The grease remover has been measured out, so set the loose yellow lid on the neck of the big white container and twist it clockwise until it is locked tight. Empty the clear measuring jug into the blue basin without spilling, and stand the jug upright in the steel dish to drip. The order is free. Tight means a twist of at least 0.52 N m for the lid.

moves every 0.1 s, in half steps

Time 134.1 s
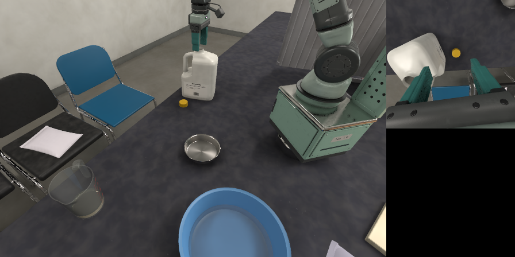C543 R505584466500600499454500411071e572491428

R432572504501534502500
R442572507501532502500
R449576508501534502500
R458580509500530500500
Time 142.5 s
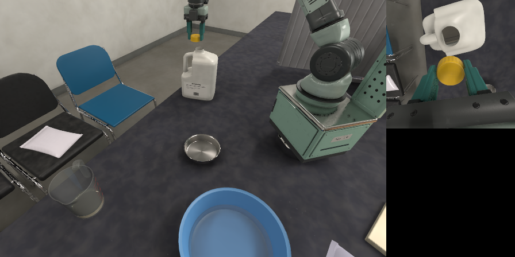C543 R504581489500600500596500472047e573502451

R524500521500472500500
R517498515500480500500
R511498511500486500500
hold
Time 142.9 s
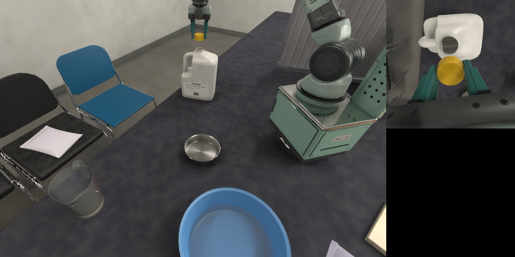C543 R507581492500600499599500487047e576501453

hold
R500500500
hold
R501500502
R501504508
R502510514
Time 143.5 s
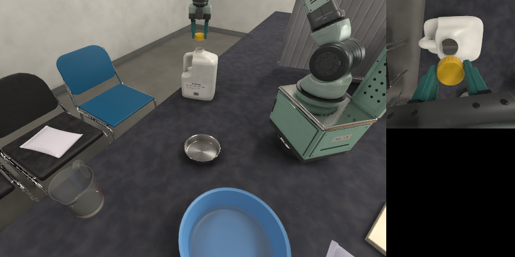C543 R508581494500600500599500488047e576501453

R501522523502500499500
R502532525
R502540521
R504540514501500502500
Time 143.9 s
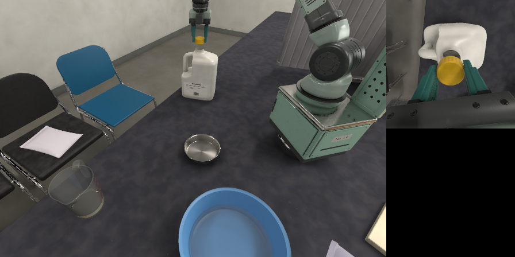C543 R508587498501600500599500488047e574505456

R505534507
R505524502
R502512499
hold
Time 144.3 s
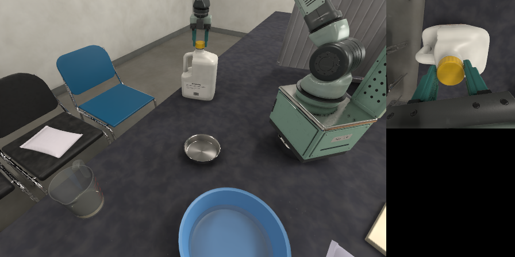C543 R509592498500600501599500488047e574506458

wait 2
R500502500
R498504501
R498506501499498498500
R498506501
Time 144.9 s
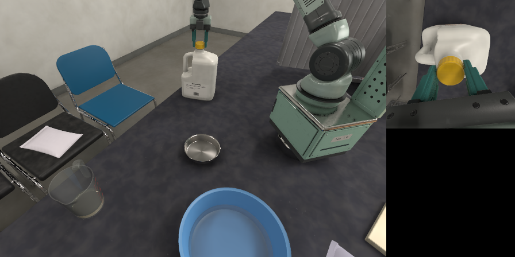C543 R508593499500600500599500489047e574506458

R498506501
R498506501
hold
R500506500
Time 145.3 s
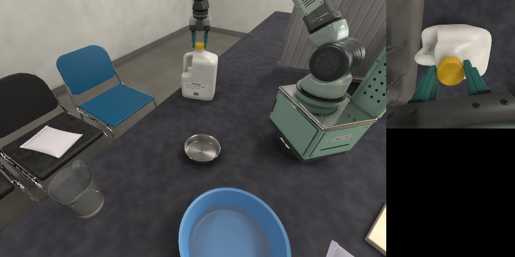C543 R508594499500600500599500489047e573507458

R500506500
R500506500
R500500500
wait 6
R498502501
R498504501
R498508501
hold
hold
hold
hold
hold
R498506501
hold
hold
R498508501
hold
hold
R500508500
R502508499
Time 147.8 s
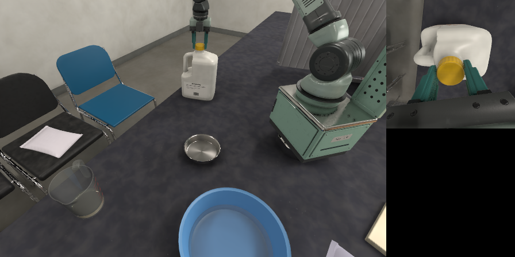C543 R508595499501600500599499489047e573507459

hold
R502506499
hold
R499508498
hold
R500508500
R501508502
hold
R502508499
R504508498
hold
R502508499
R501508497
R502508495
R500508496
R498508496
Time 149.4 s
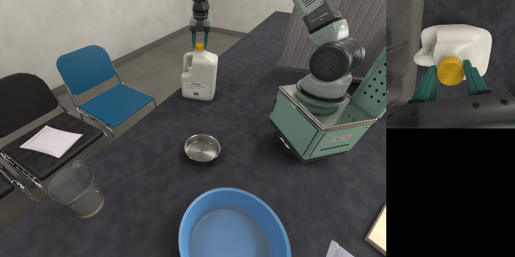C543 R508595498500600500599500489047e573507458

R497508499
hold
hold
R496508500
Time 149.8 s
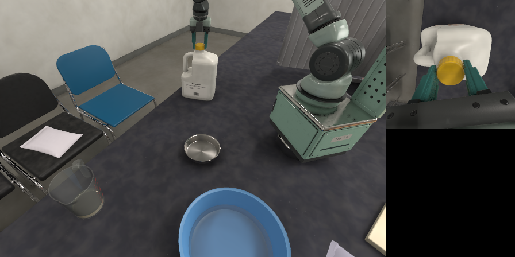C543 R508595499501600500599499489047e573507458

R494508502
R496508502
R499508503
R499506503
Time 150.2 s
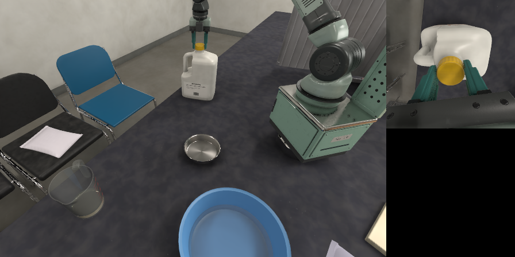C543 R508595499501600500599499489047e573508459

R502506504
hold
R504508505
R503506503
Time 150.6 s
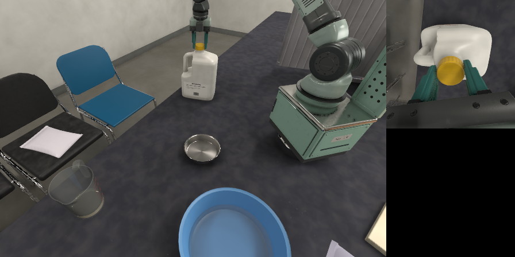C543 R508595499500600500599500489047e573507459

R505508502
hold
R506508500
R508508499
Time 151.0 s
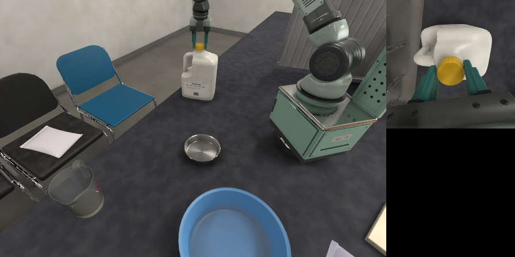C543 R509595499500600500599500489047e573507458

hold
R506508498
R503508497
R502508495
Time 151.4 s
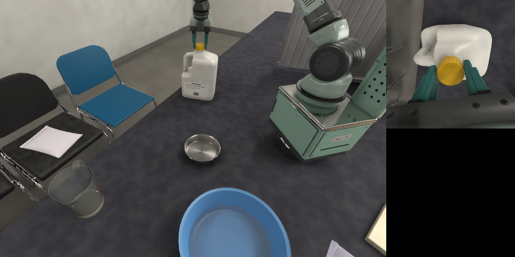C543 R509595498500600501599500489047e574507458

hold
R500508496
R498510494
R496508495
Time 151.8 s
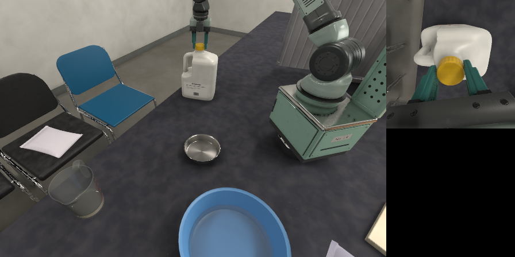C543 R508595498500600501599500489047e573507458

hold
R497508497
R495508498
R493508499
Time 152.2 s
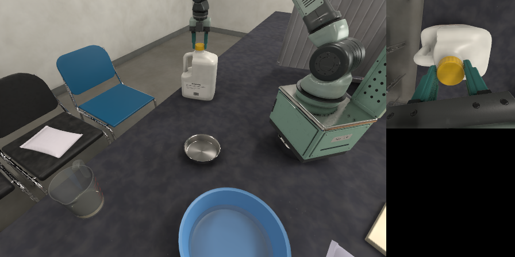C543 R508595498501600501599499489047e573507458

R493508499
R494508500
R494508500
R494508502
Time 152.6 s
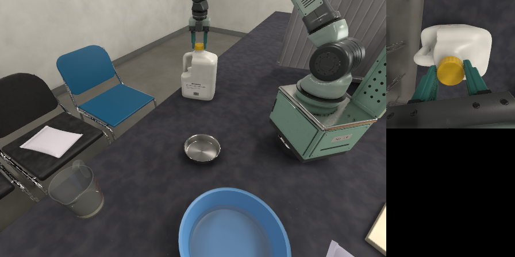C543 R508595499501600500599499489047e572508458

R497508503
R500508504
R500508506
R500506504
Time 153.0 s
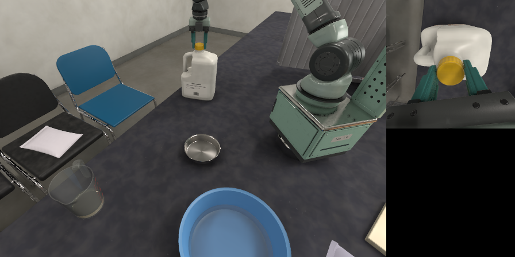C543 R508595499501600500599499489047e572508459

R502506504
R504508505
R505508507
hold
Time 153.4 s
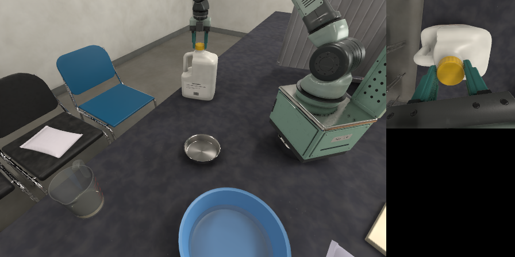C543 R509595499501600499599499489047e573508459

R504506505
hold
R505508502
R507508501
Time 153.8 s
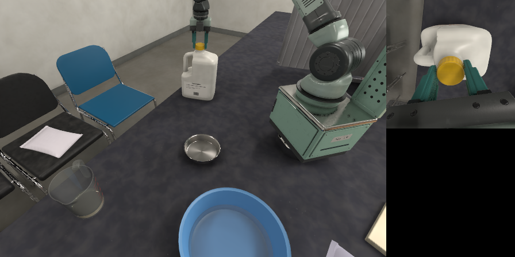C543 R509595499500600500599500489047e573507459

hold
R510508502
R511508500
hold
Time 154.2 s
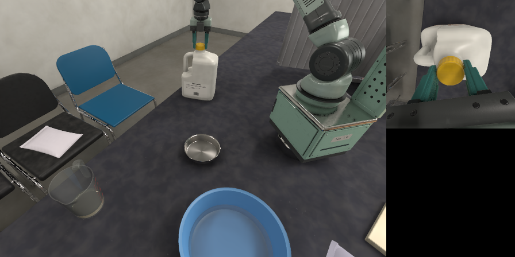C543 R509595499500600500599500489047e574507458

hold
R506508498
hold
R505508496
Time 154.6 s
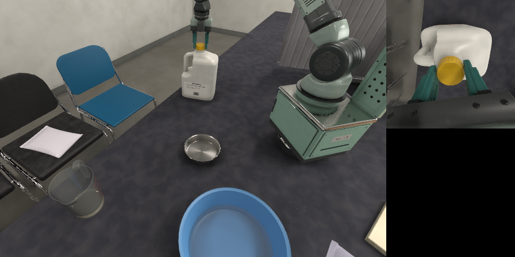C543 R509595498499600500599501489047e574506458

R505510496
R502510495
hold
R500508496
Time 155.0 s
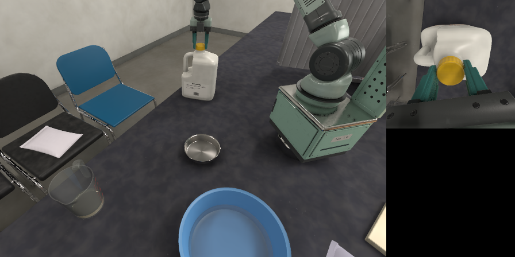C543 R509595498500600501599500489047e574506458

R500510494
R499510492
R497510493
hold
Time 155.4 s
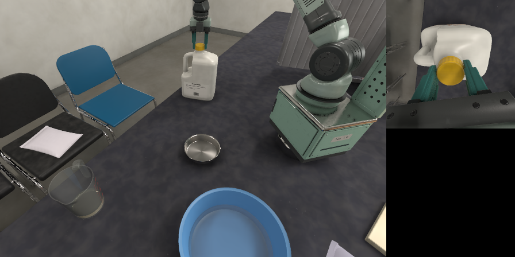C543 R508595498501600501599500489047e573506458

R498508496
R498508496
R496508495
R495508498
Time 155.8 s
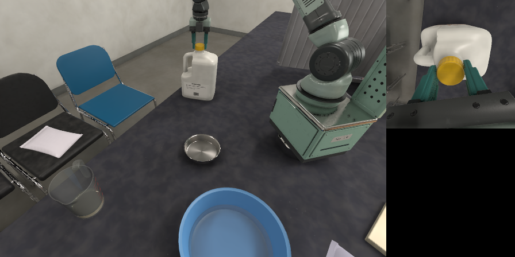C543 R508595498501600501599499489047e573507458

R493508499
R493508499
R493508499
R491508499
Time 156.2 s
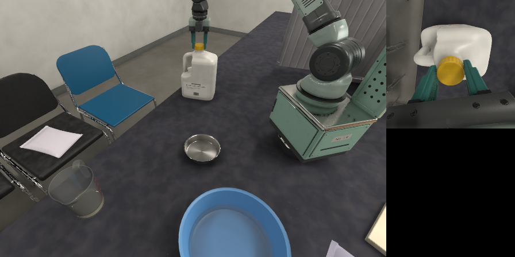C543 R508595498502600501599499489047e572508458

hold
R494508500
hold
R496508502
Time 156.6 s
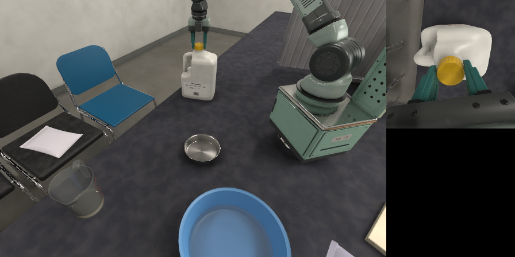C543 R507595499502600500599498489047e572508458

R497508503
R498506505
R498506505
R500508504
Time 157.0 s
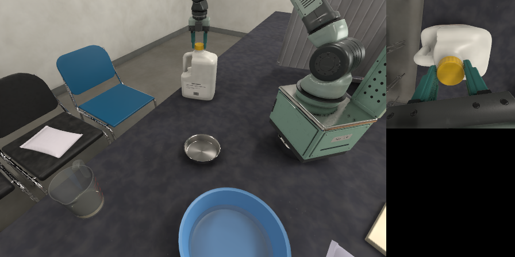C543 R508595499502600500599498489047e572508459

R500508504
R500506506
hold
R503508507
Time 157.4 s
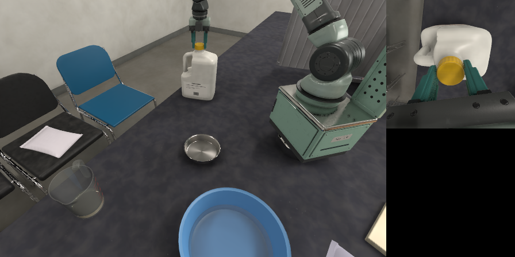C543 R508595499501600499599499489047e572508459

R505508507
hold
R502506506
R503506503
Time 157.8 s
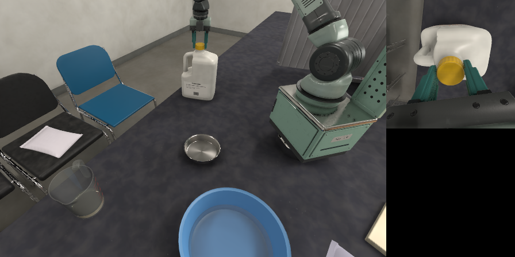C543 R509595499501600499599499489047e573508459

hold
R504508505
R506508504
R507508501
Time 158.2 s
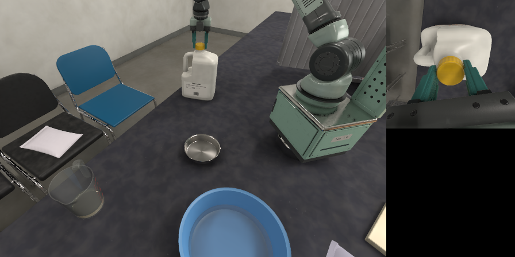C543 R509595499500600499599500489047e573508459

R509508501
R510508502
R510508502
R509508501
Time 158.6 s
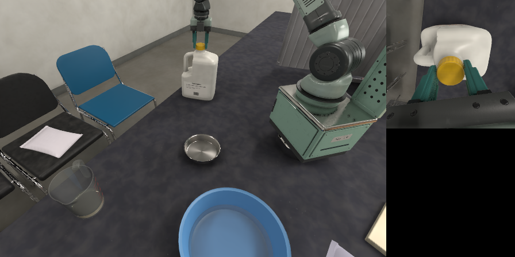C543 R509595499500600500599500489047e574507458

R509508501
R509508501
R506508498
hold
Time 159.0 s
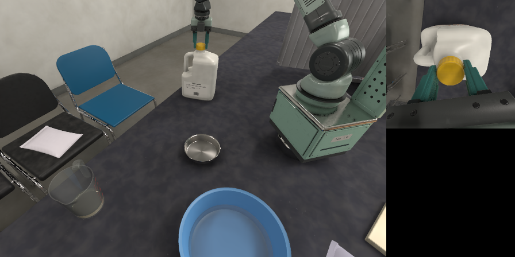C543 R510595499499600500599501489047e574506458

R505510496
R505510496
R502510495
R502508495
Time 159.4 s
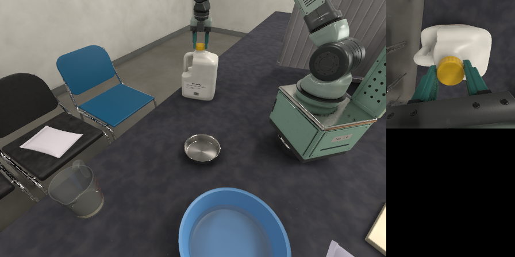C543 R509595498500600501599500489047e574506458

hold
R500510494
R499510492
R497510493
